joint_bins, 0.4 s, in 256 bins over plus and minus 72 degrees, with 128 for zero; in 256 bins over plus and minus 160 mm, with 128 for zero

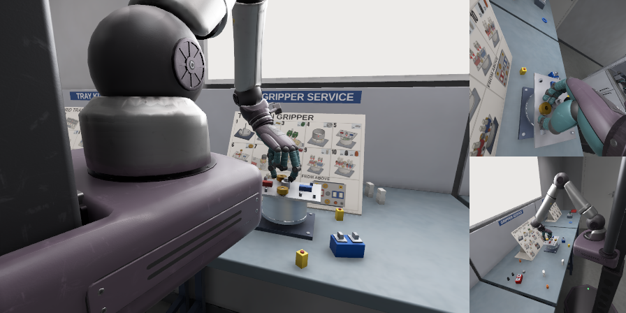R joints -8 42 16 103 134 -67 -28, 467 36 113, 0 0 -100, -16 -99 0, 32, tips 15 23 124, 24 71 125, 6 70 125, -10 41 65, -22 39 60. Torso joints 787. Base. Camera -107 -240 311, 78 58 -23, 60 -80 1

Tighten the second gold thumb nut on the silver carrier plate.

128 120 129 145 101 147 114 86 128 128 128 128 128 128 128 128 128 128 127 129 128 128 128 128 128 128 128
